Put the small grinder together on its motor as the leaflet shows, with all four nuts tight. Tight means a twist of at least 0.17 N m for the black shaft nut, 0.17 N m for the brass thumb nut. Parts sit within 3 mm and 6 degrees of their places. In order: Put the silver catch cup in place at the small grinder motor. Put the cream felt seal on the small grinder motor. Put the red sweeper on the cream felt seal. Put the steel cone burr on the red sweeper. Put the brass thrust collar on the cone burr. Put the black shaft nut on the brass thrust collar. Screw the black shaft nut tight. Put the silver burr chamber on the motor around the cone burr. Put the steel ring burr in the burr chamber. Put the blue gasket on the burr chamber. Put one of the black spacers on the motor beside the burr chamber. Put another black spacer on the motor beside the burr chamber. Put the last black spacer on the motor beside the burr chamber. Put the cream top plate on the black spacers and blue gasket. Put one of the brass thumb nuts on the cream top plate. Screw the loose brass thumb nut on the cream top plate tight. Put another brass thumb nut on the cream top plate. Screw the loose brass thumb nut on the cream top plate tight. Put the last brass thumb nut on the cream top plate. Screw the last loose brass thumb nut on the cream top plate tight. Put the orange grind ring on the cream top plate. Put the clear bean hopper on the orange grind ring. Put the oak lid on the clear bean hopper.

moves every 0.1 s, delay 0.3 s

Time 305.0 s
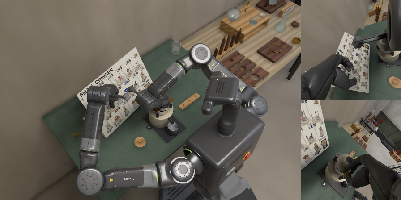C555 R508770428500600501563500578013t515533624i523561626m507560625r490540566l479540559e551709454 L457746419500600500491500400026t516473624i524433626m506432625r490460566l478461560e446731326

R501496500500435500500e529479517
R502497499501434500500t499500500e535481522
R502498499500434500500
R501499499500434500500
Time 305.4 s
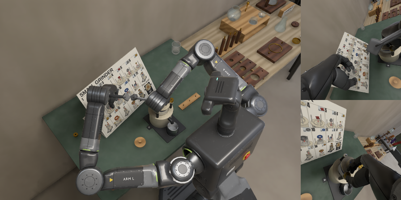C555 R507769428500600500513500599013t516533625i523561626m507560625r490540566l479540559e555707457 L457746419500600500491500400026t516473624i524433626m506432625r490460566l478461560e446731326

R500500500500434500500
R501499500500436500500
R501499499500440500500
R501499499499443501500
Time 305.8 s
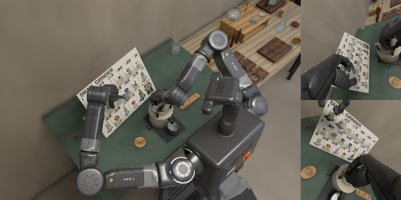C555 R507769427501600500431500572013t515533625i523561626m507560625r490540566l479540559e570704469 L457746419500600500491500400026t516473624i524433626m506432625r490460566l478461560e446731326

R501499499499447501500
R501499500499450501500
R500500501499473500500
R500504501499508500500
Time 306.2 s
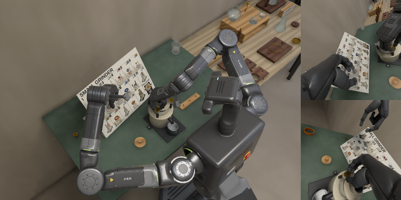C555 R507769427501600501400501500013t515533625i523561626m507560625r490540566l479540559e586715482 L457746419500600500491500400026t516473624i524433626m506432625r490460566l478461560e446731326

R501506500499536500500e492475490
R502505499499548500500
R502504500500553500500t502500500i501499499
R501504501500557500500
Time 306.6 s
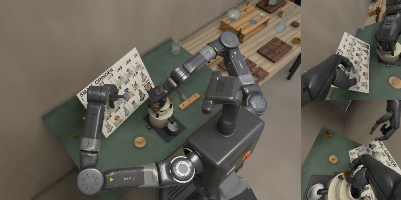C555 R507770427500600501402500481013t514533625i523561626m507560625r490540566l479540559e590721486 L457746419500600500491500400026t516473624i524433626m506432625r490460566l478461560e446731326

R501504501500562500500t504499500
R501503501500565500500e450478458
R502503500501567500500t505500500
R502503500501568500500e455490456
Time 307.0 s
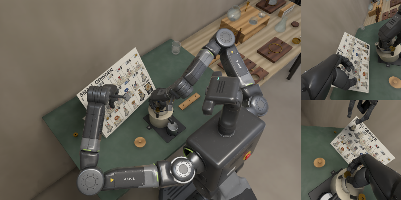C555 R507770427500600500409500541012t512534624i524560625m507561625r490540566l479540559e581710478 L457746419500600500491500400026t516473624i524433626m506432625r490460566l478461560e446731326

R502503500501568500500t505501500e458506464
R502504501500568499500
R503504501500567499500t500500501
R503502501500545499500t498500500
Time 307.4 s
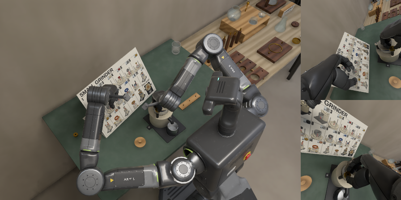C555 R507770427499600499483500599013t515533624i524560625m507560625r490540566l479540559e563703463 L457746419500600500491500400026t516473624i524433626m506432625r490460566l478461560e446731326

R503498501501499499500
R502495501500458499500e515488509
R502495500500438500500e528477514
R501496499500434500500e535478519
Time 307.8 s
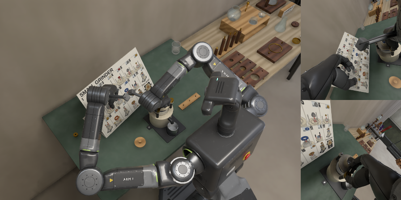C555 R507770427499600500550500586013t516533624i524560625m507560625r490540566l479540559e553707454 L457746419500600500491500400026t516473624i524433626m506432625r490460566l478461560e446731326

R501498499501434500500e537493530
R500499499500434500500
R500499499500433500500
R501499500499435501500
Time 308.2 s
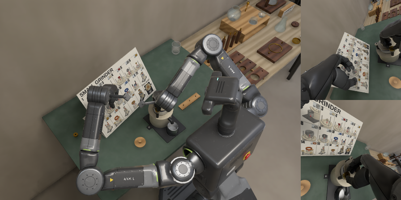C555 R508769428500600500474500597012t515533624i524560625m506560625r490540566l479540559e562700460 L457746419500600500491500400026t516473624i524433626m506432625r490460566l478461560e446731326

R501499500499440501500
R501499500499444501500
R501499499500447501500
R501499499499451500500
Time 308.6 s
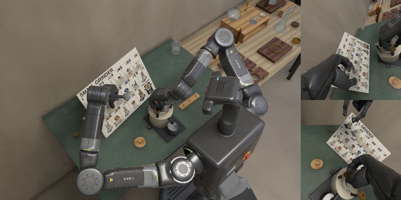C555 R507769427501600500409501542012t515533624i524560625m506560625r490540566l479540559e578706475 L457746419500600500491500400026t516473624i524433626m506432625r490460566l478461560e446730326

R500499500499463500500
R500502501499496501500
R501505501499526501500e495480491
R502506500500545500500e486467484
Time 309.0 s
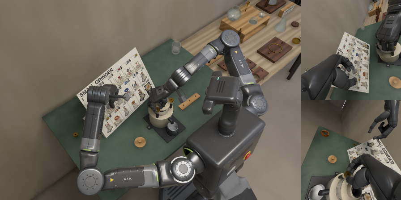C555 R507769427501600501403501474012t515533624i524560625m506560625r490540566l479540559e590718485 L457746419500600500491500400026t516473624i524433626m506432625r490460566l478461560e446730326

R502504500500551500500t501500501
R501504500500556500500
R501504501499561500500
R501504501500565500500t503499501i499500501e450477459
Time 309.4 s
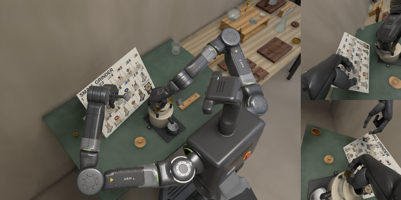C555 R507770427500600500400500498012t514534623i524560625m507560625r490540566l479540559e589713483 L457746419500600500491500400026t516473624i524433626m506432625r490460566l478461560e446731325

R501504501500566500500e450481454
R501504500501567499500t504499501e452490456
R502504501501568499500t505499501e455505463
R502504501501567499500
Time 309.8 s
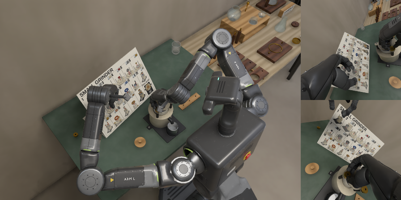C555 R507770428499600499435500576012t513534624i524560626m507560625r490540566l479540559e574704471 L457746419500600500491500400026t516473624i524433626m506432625r490460566l478461560e446731326

R503505501500567499500
R503504500500559499500t499501499
R503500501500518499500
R502496501501472499500
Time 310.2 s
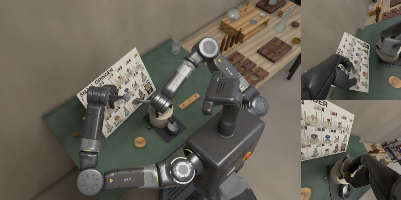C555 R507770427499600500507500600013t516532625i523560626m507560625r490540566l479540559e558702457 L457746418500600500492500400026t516473624i524433626m506432625r490460566l478461560e446731326

R502495500500442500500e521489516
R502496499500434500500e530486521
R501498499500434500500e535492528
R500499499501433500500e538509540
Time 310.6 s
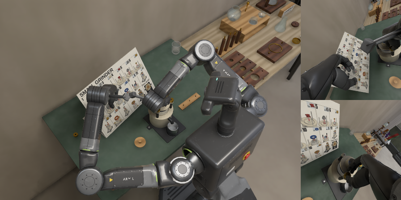C555 R507770428500600500526500596012t515533624i523560626m506560625r490540566l479540559e555704455 L457746419500600500491500400026t516473624i524433626m506432625r490460566l478461560e446731326

R500499499500435500500
R501499500500435500500
R501499500499437501500
R501499499499440501500
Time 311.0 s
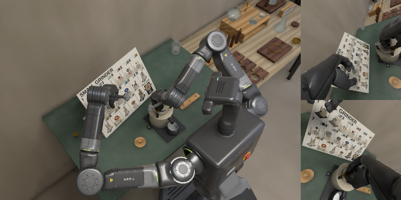C555 R507769427501600500441500581012t515533624i523560626m506560625r490540566l479540559e568702466 L457746419500600500491500400026t516473624i524433626m506432625r490460566l478461560e446731326

R501499499499446501500
R500499500499449500500
R500499500499456500500
R500501501499485501500e505507503
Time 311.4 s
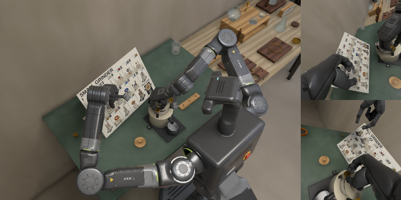C555 R507769427501600501401500511012t515533624i523560626m506560625r490540566l479540559e584713481 L457746419500600500491500400026t516473624i524433626m506432625r490460566l478461560e446731326

R501504500499518501500e499482494
R502506500500541500500e491469488
R502504500500550500500
R502504501500554500500i501500499
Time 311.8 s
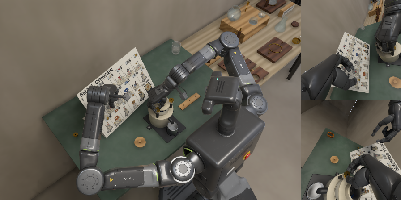C555 R507770427500600500404500472012t515533624i523560626m506560625r490540566l479540559e590722486 L457746419500600500491500400026t516473624i524433626m506432625r490460566l478461560e446731326

R501504501500559500500t502499501
R501503501500563500500e451475460
R502503501500567500500t503499501
R502504501501568499500t504500501
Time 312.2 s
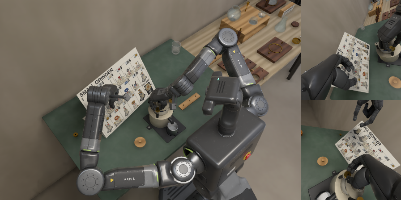C555 R507770427500600500407500536012t513534624i524560625m507560625r490540566l479540559e584710480 L457746419500600500491500400026t516473624i524433626m506432625r490460566l478461560e446731326

R502504500501567499500
R502504500501567499500t505500501
R502505501501568499500t501500500
R503504501500567499500
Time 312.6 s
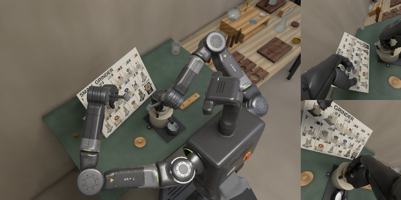C555 R507770428500600499468501595012t513533624i524560625m507560625r490540566l479540559e566702465 L457746419500600500491500400026t516473624i524433626m506432625r490460566l478461560e446731326

R503505501500550499500
R503504501500526499500t499501500
hold
hold
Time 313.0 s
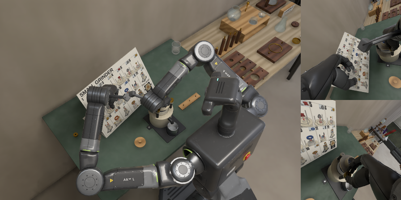C555 R507770427499600500543501590013t516533624i524560625m507560625r490540566l479540559e554704454 L457746419500600500492500400026t516473624i524433626m506432625r490460566l478461560e446731326

hold
R502499500500476499500
R501496501500451499500t502502500
R501496500501435499500
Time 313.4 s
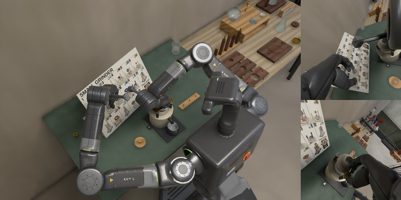C555 R508770428499600500563501578013t514532624i524560625m507560625r490540566l479540559e552706453 L457746419500600500491500400026t516473624i524433626m506432625r490460566l478461560e446731326

R502497500501434500500e531481519
R502498499500434500500t499500500
R501498499500433500500
R500499499500433500500
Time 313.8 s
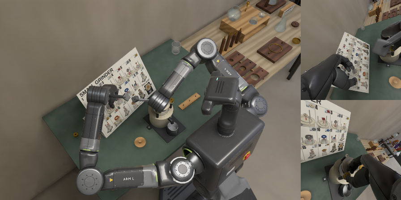C555 R507770428500600500505500600012t516534625i524560625m506560625r490540566l479540559e557704457 L457746419500600500491500400026t516473624i524433626m506432625r490460566l478461560e446731326

R500499500500434501500
R501499499500437501500
R502499499500441501500
R501498499500445500500
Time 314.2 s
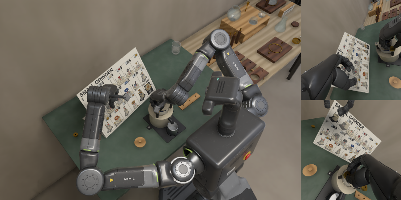C555 R507769427501600500434501575012t515534625i524560625m506560625r490540566l479540559e572703470 L457746419500600500491500400026t516473624i524433626m506432625r490460566l478461560e446731326

R501498500499450500500
R501499500499454501500
R501501500499481501500
R500504501499515501500e499488496
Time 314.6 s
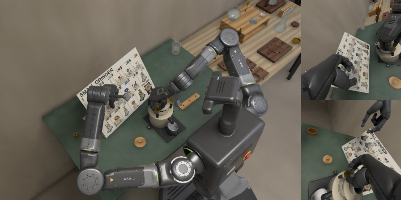C555 R507769427501600501400501504012t515534625i524560625m506560625r490540566l479540559e587714483 L457746419500600500491500400026t516473624i524433626m506432625r490460566l478461560e446731326

R501506500499540500500e489472487
R502505500500549500500e479469481
R501504500500554500500
R501504500500559500500
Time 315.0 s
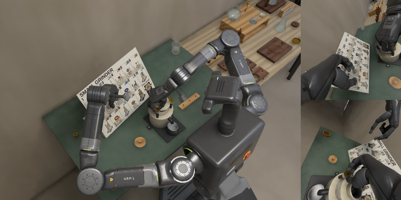C555 R507770427500600500403500477012t515534624i524560625m506560625r490540566l479540559e590718485 L457746419500600500491500400026t516473624i524433626m506432625r490460566l478461560e446731326

R501504501500563500500t503499500i499500500
R501504501500566500500i499500501e450480457
R501504501500568500500t504499501e451487455
R502504500501568500500t505499501e454499460
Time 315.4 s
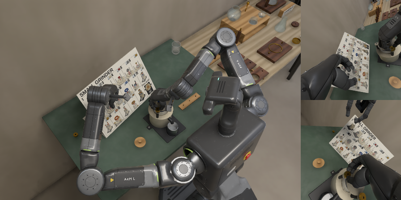C555 R507770427500600500415500553012t512534624i524560625m507560625r490540566l479540559e580707476 L457746419500600500491500400026t516473624i524433626m506432625r490460566l478461560e446731326

R502504500501567499500t506500501e459509467
R503505501500567499500t502500500
R503504501500567499500t499501500
R503502501500536499500
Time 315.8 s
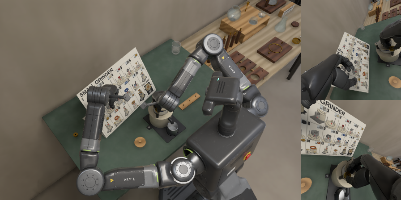C555 R507770427499600500487500599013t515532625i523560626m507560625r490540566l479540559e563701461 L457746418500600500492500400026t516473624i524433626m506432625r490460566l478461560e446731326

R503498501500489499500
R502496501500451499500
R502497500501436500500e526486518
R501498499501433500500
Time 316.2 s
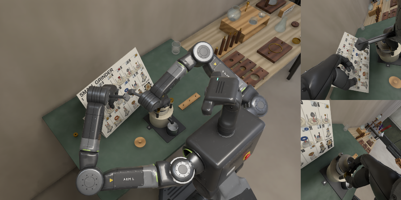C555 R507770428499600500552500586013t516533624i523560626m507560625r490540566l479540559e553705453 L457746419500600500491500400026t516473624i524433626m506432625r490460566l478461560e446730326

R501498499500434500500
R500499499500434500500
R500499499500434500500
R501499499500435501500
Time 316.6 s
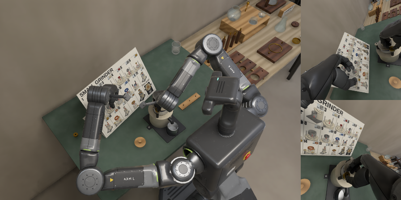C555 R507769428500600500469500595012t515533625i523560626m506560625r490540566l479540559e562701461 L457746419500600500491500400026t516473624i524433626m506432625r490460566l478461560e446730326

R502498499499439501500
R501498499499444501500
R501499500499448500500
R500499500499451500500
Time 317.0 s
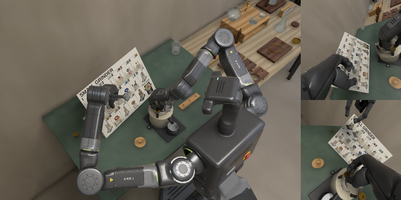C555 R507770427501600501411500546012t515533625i523560626m506560625r490540566l479540559e579708477 L457746419500600500491500400026t516473624i524433626m506432625r490460566l478461560e446731326

R500500501499471501500
R500503501499505501500
R501506500500534500500e492475490
R502505499500548500500
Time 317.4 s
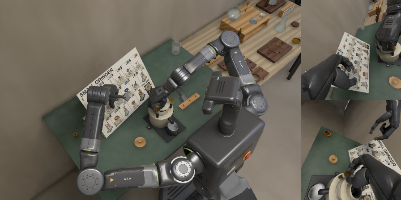C555 R507769427501600501403501476012t515533625i523560626m506560625r490540566l479540559e590719485 L457746419500600500491500400026t516473624i524433626m506432625r490460566l478461560e446731326

R502504500500553500500i500500499
R501504501499557500500
R501504501499562500500t503499500i501500499e453476464
R501504501500566500500e449477457
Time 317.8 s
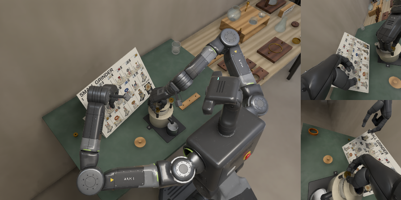C555 R507770427500600500401500511012t513534624i523560626m506560625r490540566l479540559e588714483 L457746419500600500491500400026t516473624i524433626m506432625r490460566l478461560e446731326

R502504501501567499500e451483456
R502504501501568499500t504500501
R502504500501567500500t505500501e457507465
R502504501501568499500t502500501i499500501
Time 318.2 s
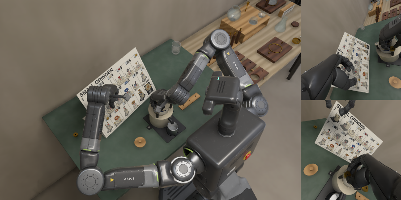C555 R507770428500600499440501580012t513533624i524560625m507560625r490540566l479540559e572704471 L457746419500600500491500400026t516473624i524433626m506432625r490460566l478461560e446731326

R503505501500568499500t500501500
R503503501500549499500t499501500
R503499501501504499500
R502497501501461499500
